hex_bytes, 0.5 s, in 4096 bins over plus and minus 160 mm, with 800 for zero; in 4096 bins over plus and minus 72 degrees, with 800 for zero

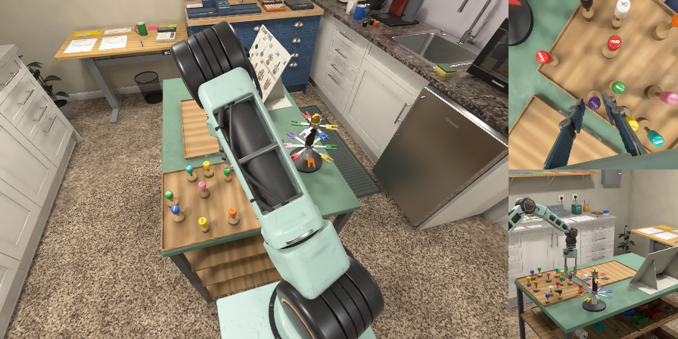R -91 621 592, 9 99 -4, -41 0 -91, 40. Base. Head -15 50. Camera 703, 0 77 64, 100 0 0

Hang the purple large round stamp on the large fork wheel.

802805805800800800DA1800800800800800
